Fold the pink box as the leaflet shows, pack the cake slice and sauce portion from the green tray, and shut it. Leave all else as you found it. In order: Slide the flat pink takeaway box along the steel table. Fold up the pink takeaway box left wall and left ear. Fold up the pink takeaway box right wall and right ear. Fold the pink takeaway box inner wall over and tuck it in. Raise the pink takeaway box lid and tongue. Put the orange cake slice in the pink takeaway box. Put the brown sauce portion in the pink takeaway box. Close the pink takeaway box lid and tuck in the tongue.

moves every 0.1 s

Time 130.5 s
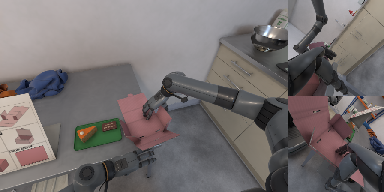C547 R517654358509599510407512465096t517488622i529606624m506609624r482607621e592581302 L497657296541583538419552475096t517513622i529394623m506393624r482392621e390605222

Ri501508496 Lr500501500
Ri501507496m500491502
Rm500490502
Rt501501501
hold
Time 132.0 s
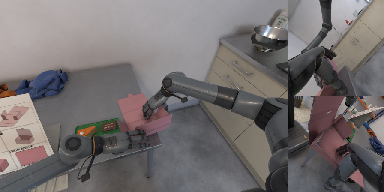C547 R517654358508599510407511465096t517488622i529609622m506607625r482607621e592581302 L489638307548583529415552490096t517513622i529394623m506393624r482393620e382593235

R504510499t500503501i500501499m500487502r500498500 L489494531500511497500
R501510498t500504501i500500499m500486501 L499497527500508497500
R497510497t500508503i500497501m500492501r500497500 L510499523499504498500r500499501
R495510495t500505501i500496501m500499500r500495500 L516501519
R494510495t500514503i500495502m500499501 L517501518499500501500
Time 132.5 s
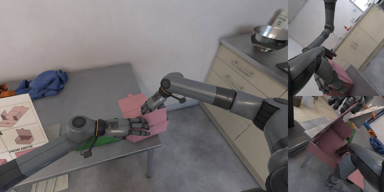C547 R514654357509599510407512466089t517495624i529601625m506600625r482602621e591582303 L492637318553581523417555499096t517513622i529394623m506393624r482392621e387596246

R493510494t500526502i499489503m500497501r500497500 L514502518497499503500
R493510495t501540498i499482503m500494501 L511502518494497504500r500501500
R495511496t501534496i499483502m500495500 L505503517489496505500
Rt502524493i499483500m500489499r500497500 L502504515485495506500
Rt502523492i498476496m500482498r501492500 L501505513484495508500
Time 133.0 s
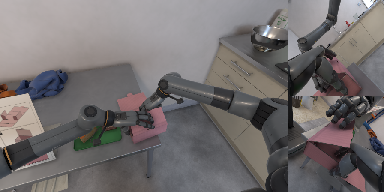C547 R512654356509599509407511466053t517521625i528593627m506589625r483599621e590582303 L496638326545589511412546486096t517514622i529394623m506393624r482392621e390591260

Rt501515495i498480497m500488499r501487500 L501506511484496509500t500498500r500502500
Rt501509497i499484498m500496499r501484500 L501507509484497509500t500498501
Rt500505498i499492499m500503500r501488500 L502507508485498509500
R501509499t500503499i500497500m500504500 L504507507487499506500
R502509499t500502500i500499501r500497500 L504506506489500502500t499500500r500501501
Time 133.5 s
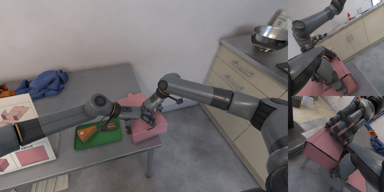C547 R512655356510599509407512466049t517517624i527583624m506583624r484581621e590582303 L497641329533594489408529473096t517513622i529394623m506391624r482394621e395581273

Rt500502500i500500501m500502501 L503505504m500502501
Rt500501500 L501504502497499502500r500499500
Ri500501500m500501500 L498502499497494507500m500503501
R504509500t500501500m500501500 L496499497496488511500
Rt500501500i500502501 L494497495496486513500m500505502
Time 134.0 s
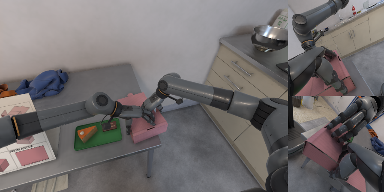C547 R512654356510599510407513465051t517516624i527584624m506585625r484580621e590582303 L496640328526596487410519461096t516513622i529394623m506389623r482393621e395576276

R503509499t500502500i500500501m500499500r500499500 L493497494496486513500m500507502e496459510
R502509499t500501500 L495498495496485512500m500508502
L499499495496485510500m500510502
Rr500499500e499501500 L501500496496487509500m500510502e519444520
L506500492495490507500m500510502e535431524
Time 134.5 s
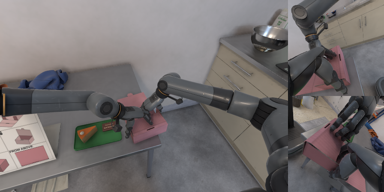C547 R512654356510599510407513465051t517516624i527583624m506584624r485579621e590582303 L495638325513598486421502438096t516513622i529394623m506393625r482393621e398552283

L504499494496490507500t500497501i500503501m500507501r500504500e551422522
L501500497497487509500t500496501i500504501m500505500r501505500e563426515
L499500501498484510500i500504501r500505500
L501501501499482507500t500495501i499506501m500504500r500505500
L504501501500481505500t500495501m500505500r500505500
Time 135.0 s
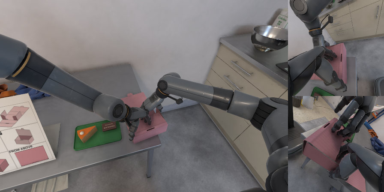C547 R511654356510599510407513465051t517516624i527583624m506584624r485579621e590582303 L496637324505599485442491419090t517507623i528401625m506399625r483400621e428517289

L505502500501482504500t500492502m500501500
L506502500501482504500t501479502i499509501m500505500
L507502501501482504500t501467500i499516501m500508500
L506503501501484504500t501468498i499517501m500509500
L503503500500490503500t500516498i501494499m500498500e515498498
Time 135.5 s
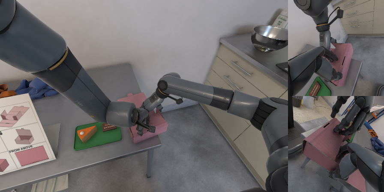C547 R511654356510599510407513465051t517516624i527583624m506584624r485579621e590582303 L499637325503599489471490405044t518473624i527416626m506409624r483402621e453507285

Li501487498m500495500e490504504
Li502484497e478508507
Li501490497e475510508
Li500497499e474512508
Li500503501e472514508
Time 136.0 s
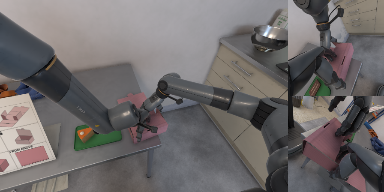C547 R511654356510599510407513465051t517516624i527583624m506584624r485579621e590582303 L499637325502599489472490404085t517503624i529399623m506403624r483402621e444511288

Le470517507
Le469520506
Le467523506
Li500501500e467527505
Le467530503
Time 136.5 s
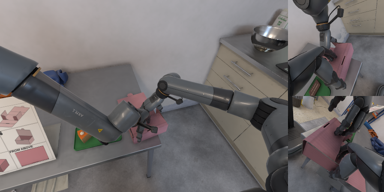C547 R511654356510599510407513465051t517516624i527583624m506584624r485579621e590582303 L499637325502599489472490404084t517503624i528403625m506403624r483402621e427522292

Le468534501
Le469537500
L501502501500499500500t500498500i500503500m500503500r500503500e474537499
L503502502501493500500t500496501i500503501m500502501e490526502
L505502503501486501500t500484501i499509501m500505500r500503500e506514505
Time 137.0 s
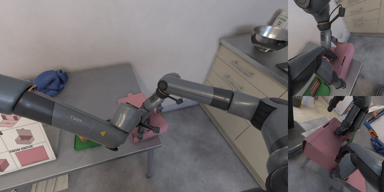C547 R512655356510599510407513465051t517516624i527583624m506584624r485579621e590583303 L500638325502599490479490403079t517500624i528406625m506405625r483405621e414540292

L507503504501482502500t501472500i499516501m500508500e516509508
L507504505501481502500t501472498i499516500m500508499e519508508
L507503505501481502500t500512499i501495499m500498500
L506504504501482502500i501487498
L506504505502482501500i502484498
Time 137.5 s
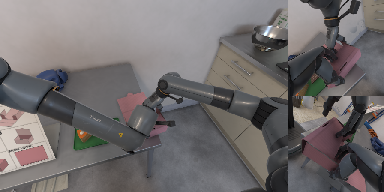C547 R512654356510599510407513465051t517516624i527583624m506584624r485579621e590582303 L502638327502600493514493401072t517495625i528408624m506407624r483406621e423543296

L506504505502482501500i501490499
L507503505501481502500i500498500
L507503505501483502500i500503501m500499500e522508505
L504503503501490501500e514503503
hold
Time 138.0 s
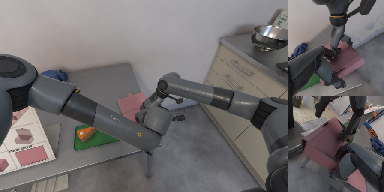C547 R511655356510599510407513465051t517516624i527583624m506584624r485579621e590583303 L505640329502600496540496408078t517500624i528405625m506406624r483406621e432548298

Li500501500
Li500501500
L500501502
Lm500500501
L499504503499499499500t500496499i499506500m500506500r501506500
L498509506497499499500t500491500i499511500m500511500r501512500
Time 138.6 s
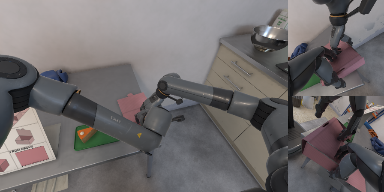C547 R511655356510599510407513465051t517516624i527583624m506584624r485579621e590582303 L505640329502600496540496408076t517499624i528407625m506407625r483407621e432548298

L497514506495500498500t500489500i499512500m500512500r501512500
L498517505494500497500t500488500i499512500m500512500r501512500
L499517502496500498500t500490500i499512500m500512500r501512500
L500516500500500500500t500490500i499512500m500512500r501512500
L501515498502500501500t500491500i500502500m500497500r501512500
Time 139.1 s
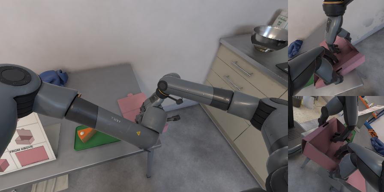C547 R512655356510599510407513465051t517516624i527583624m506584624r485579621e590582303 L504648330504599490540489409041t517484624i526427625m506425624r485427621e432553298

L502513495502500501500t500501500i500500499m500499500r500504500
L502510494503500501500t500498499i500502499m500500499
L502507494504500501500t500496499i499506500m500507500r500501500
L502505496503500501500t500495499m500505500r500501500
R500501501500500500500 L500500501500500500500t500496500i500504500m500504500
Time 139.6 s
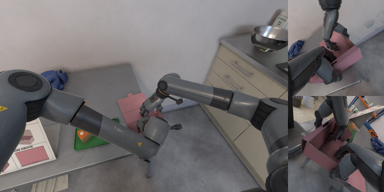C547 R511655356510599510407513465051t517516624i527583624m506584624r485579621e590582303 L505652328502600496540496408032t517478623i526431625m506428624r486432621e434557299

L499499503t500496499i500505499m500504499r500501500
Lt500495499i500505499
Rt500487500i501506500m500505500r499509500 Lt500493499i500505499m500503500r500501500
Rt500501500i500501500m500501500r500499500 Lt500492499i500505499m500502500r500501500
Rt500494500i501506500m500504500r499506500 Lt501492499i500506499m500503500r500501500
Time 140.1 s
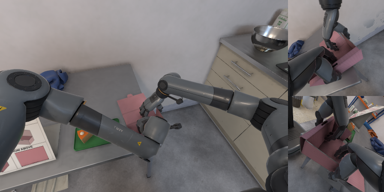C547 R511655356510599510407512465058t517511624i527584625m506586625r484583621e590582303 L505652328503600495540494409025t517475623i525434624m506432624r486433621e434556298

Rt500495499i500504500m500502500r500505500 Lt501491498i499507499m500503500r500502500
Rt500487500i501511500m500507500r499512500 Lt502489498i499507499m500503500
Rt500486500i502516499m500510500r499513500 Lt502488498i499507499m500503500r500502500
Ri502517499 Lt502487497i499506498m500503499r500502499
Ri501514498 L500502501t502487497i499507498m500504499
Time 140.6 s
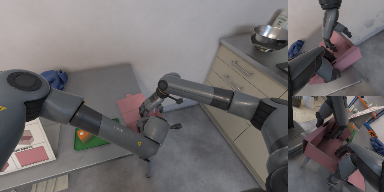C547 R511654356510599510407512465083t517497624i528598625m506596625r483596622e590582303 L505652328503600495540494409013t517468622i525440624m506437623r486436621e434556298

L500504500501500501500t501489497i499508498m500504499r500502500
Ri500502499 L500504499t501490497i499508498r500501500
Ri499495501 L500504499t501488497i499510498m500503500
Ri499493501m500501500 L500505499t502487496i499511497m500503500r500502500
L500505499t502485495i499511496m500504499
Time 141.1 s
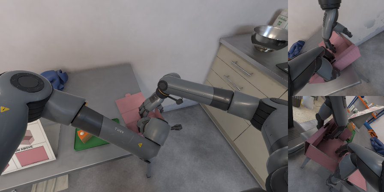C547 R511655356510599510407512465086t517496624i528600624m506597624r483598621e590582303 L505653328502600497540496409008t517466622i525442624m506441623r486438620e435557298

Ri500496501 L500506499t502483495i499513496m500505499
Ri500496501m500502501 Lt502482494i499513495r500502500
Lt503481493i499513495
Rm500501500
Ri500497501 L500504498t503479492i499514495m500505498r500502499
L500503498
Lt503478491i499515494m500506497r500502499
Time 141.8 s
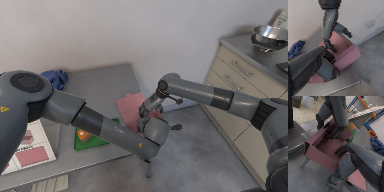C547 R511654355509599509407512465085t517496624i528597625m506598625r483598621e590582303 L505652328502600497540496409007t517466622i525442625m506442624r486441620e435557298

Ri500498500
Rm500499500 Lt503476490i499517493r500501500
hold
R501500501t500497500i500502500m500503500r500503500 Lt504474489m500507497r500501500
R505491503t500492498i501507499m500509500r499508500 Li499518492r500502500
R508480505500501499500t500501500i500501501m500497500r500499500 Lt504473488m500508496
R505475507500507500500t500510500i499490500m500489500r501490499 Lt504472487i498519491
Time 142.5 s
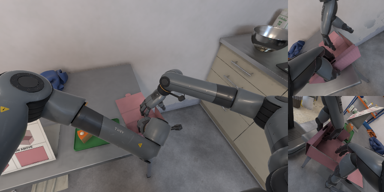C547 R513649357510599509406513467090t516493624i529601625m506600625r483600622e591580303 L505652328502600497540496409007t517466622i524442624m506442623r486442620e435557298

R499478509499514500500t500513501i499487501m500489500r501490499 Lt504471486r500503499
R496480511499518499500t500510500i499491499m500489500r501490500 L498503498499501500500
R494480511499519500500t500509500i499492500m500495500 L496503497499503500500t505470486i498520491m500509496
R494480511499519500500i500497500m500495500r500495500 L492503495499505500500t505469485i498521491r500503499
R495480511499519500500t500502500i500496500m500495500r500496500 L490503494499506500500
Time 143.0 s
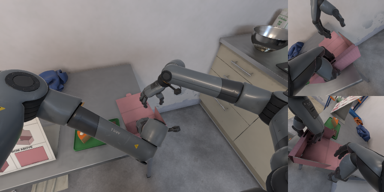C547 R511638362513599503401513499060t517509624i527585625m506587625r484587621e593576303 L503652327502600496536496407007t517465622i524442624m506442623r486443620e433556298

R494482512499519500500t500501500m500496500r500496500 L488503494499508500500
R493485512499519500500i500500499m500499500 L486503494499509500500
R490489513499519500500t501514498i500493499m500497499r500498500 L486503495499509500500e485492497
R488492514499519499500t500501500i500499500m500499500e491497507 L488503495499508500500e489492497
R487497516499519499500t500507499i500494500m500497499e488498508 L490503495499506500500
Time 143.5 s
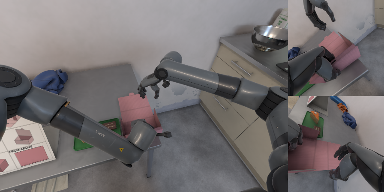C547 R506631369514599496407514534050t517515624i527581624m506582624r484584621e591575305 L497653324501600496522496402007t517465622i524442624m506442623r487443620e426553297

R486499518499519500500t500494500i500503500m500501500 L493503496499504500500
R485503516499518500500t500496500i500502500 L496503497
R484501517500518500500
R484503517499519500500
R484502518499519500500
